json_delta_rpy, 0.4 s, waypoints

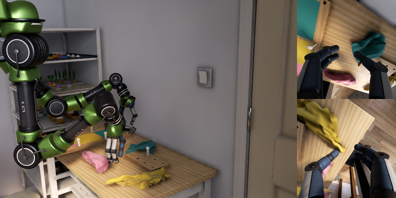R 339 -366 924, 0 0 -100, -84 -54 0, 38, tips 0 -28 145, 12 27 146, -12 27 147. L 640 23 916, 0 0 -100, 36 -93 -1, 37, tips 0 27 145, 12 -26 147, -12 -26 146. Base. Camera -204 -1303 1383, 59 78 -21, 80 -60 -3

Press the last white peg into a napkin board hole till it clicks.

{"right": {"position": {"x": 0.0, "y": -0.3, "z": -0.2}, "thumb": {"thumb_x": 0.0, "thumb_y": 0.1, "thumb_z": 0.0}, "index": {"index_x": 0.0, "index_y": -0.1, "index_z": 0.1}, "middle": {"middle_x": 0.0, "middle_y": -0.7, "middle_z": 0.1}}, "left": {"position": {"x": -25.3, "y": -172.0, "z": -20.9}, "rotation": {"roll": -0.3, "pitch": -0.4, "yaw": -19.7}, "thumb": {"thumb_x": 0.0, "thumb_y": -0.1, "thumb_z": 0.7}, "index": {"index_x": 0.0, "index_y": -0.4, "index_z": 0.3}, "middle": {"middle_x": 0.0, "middle_y": 0.3, "middle_z": -0.1}}, "base": {"forward": -0.1, "left": 0.0, "turn_left": 0.0}}
